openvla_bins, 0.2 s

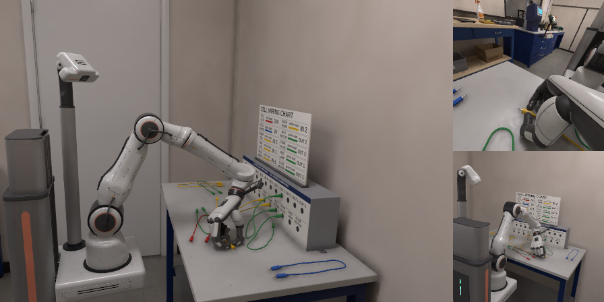R 17 351 1173, 20 97 -16, -83 8 -55, 0, tips 25 52 153, 26 79 155, 9 61 103, -14 57 91, -30 56 83. Base. Camera 573, 4 -98 -20

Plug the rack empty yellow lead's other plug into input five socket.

128 128 128 128 128 128 0 129 134 125 129 123 125 128 128 126 128 128 126 128 128 126 128 128 128
